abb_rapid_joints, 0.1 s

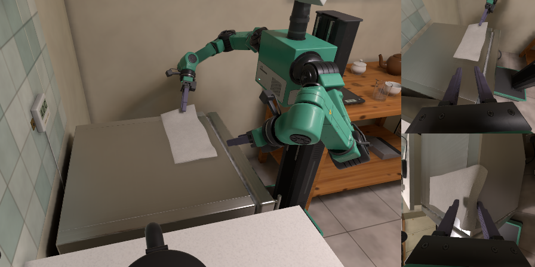R joints 39 75 -57 107 -67 44 16, 440 -119 16, 28 68 -68, 0 -71 -71, 44. L joints 1 56 42 109 115 -109 135, 389 334 164, 27 -74 -62, -94 -34 0, 30. Torso joints 691. Camera 657 911 598, -23 -80 -55, -96 26 2
T_ROB_R: MoveAbsJ [38.9,74.8,-56.9,107.0,-66.7,44.3,16.1], vmax, fine, tool0;
T_ROB_R: g_MoveTo 44.0;
T_ROB_L: MoveAbsJ [1.3,56.3,42.1,109.0,114.7,-108.6,134.7], vmax, fine, tool0;
T_ROB_L: g_MoveTo 29.9;
Set_torso [691.4];

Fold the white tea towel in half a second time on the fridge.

T_ROB_R: MoveAbsJ [39.9,76.2,-55.9,107.6,-65.5,46.0,16.4], vmax, fine, tool0;
T_ROB_R: g_MoveTo 29.0;
T_ROB_L: MoveAbsJ [1.2,56.3,42.2,109.1,114.6,-108.6,134.7], vmax, fine, tool0;
